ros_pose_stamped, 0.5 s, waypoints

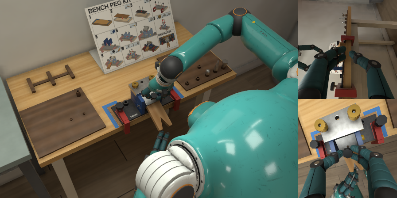R 429 -1 113, 37 -1 -93, -27 -96 -10, 16, tips 0 -18 144, 12 15 146, -12 15 146. L 313 19 -6, 64 -77 0, 1 0 -100, 6, tips 0 12 145, 12 -11 147, -12 -11 147. Base. Camera -166 425 934, 54 -37 -75, -53 -85 3
right_pose: {position: {x: 0.4293, y: -0.0012, z: 0.1133}, orientation: {x: -0.971, y: 0.142, z: -0.189, w: 0.022}}
right_gripper: {position: 0.0159}
right_thumb: {thumb_x: 0.0000, thumb_y: -0.0180, thumb_z: 0.1444}
right_index: {index_x: 0.0115, index_y: 0.0154, index_z: 0.1462}
right_middle: {middle_x: -0.0115, middle_y: 0.0147, middle_z: 0.1461}
left_pose: {position: {x: 0.3131, y: 0.0191, z: -0.0062}, orientation: {x: -0.237, y: 0.664, z: -0.667, w: 0.241}}
left_gripper: {position: 0.0062}
left_thumb: {thumb_x: 0.0000, thumb_y: 0.0122, thumb_z: 0.1454}
left_index: {index_x: 0.0115, index_y: -0.0112, index_z: 0.1465}
left_middle: {middle_x: -0.0115, middle_y: -0.0108, middle_z: 0.1468}
base: {forward: 0.0000, left: 0.0000, turn_left: 0.000}

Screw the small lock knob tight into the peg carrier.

right_pose: {position: {x: 0.4326, y: -0.0021, z: 0.1063}, orientation: {x: -0.971, y: 0.143, z: -0.189, w: 0.022}}
right_gripper: {position: 0.0015}
right_thumb: {thumb_x: 0.0000, thumb_y: -0.0075, thumb_z: 0.1404}
right_index: {index_x: 0.0115, index_y: 0.0065, index_z: 0.1430}
right_middle: {middle_x: -0.0115, middle_y: 0.0057, middle_z: 0.1425}
left_pose: {position: {x: 0.3129, y: 0.0189, z: -0.0066}, orientation: {x: -0.237, y: 0.665, z: -0.666, w: 0.241}}
left_gripper: {position: 0.0065}
left_thumb: {thumb_x: 0.0000, thumb_y: 0.0120, thumb_z: 0.1455}
left_index: {index_x: 0.0115, index_y: -0.0115, index_z: 0.1466}
left_middle: {middle_x: -0.0115, middle_y: -0.0111, middle_z: 0.1469}
base: {forward: 0.0002, left: 0.0000, turn_left: 0.000}
